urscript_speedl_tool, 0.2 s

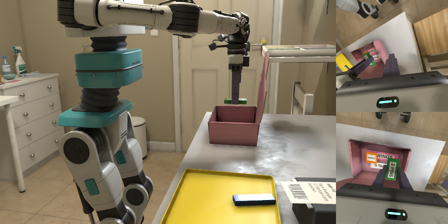R 240 246 1068, 0 100 -1, 25 1 97, 38. L 284 200 1231, -9 94 -33, 48 33 81, 0. Base. Camera 361, -1 26 97, 100 4 0

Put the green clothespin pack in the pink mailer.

speedl(in_tool([0.000, 0.005, 0.019, 0.00, 0.00, 0.00]), a=5) # right
rq_move(196) # right
speedl(in_tool([0.000, 0.000, 0.000, 0.00, 0.00, 0.00]), a=5) # left
rq_move(255) # left
set_base([0.000, 0.000, 0.00])
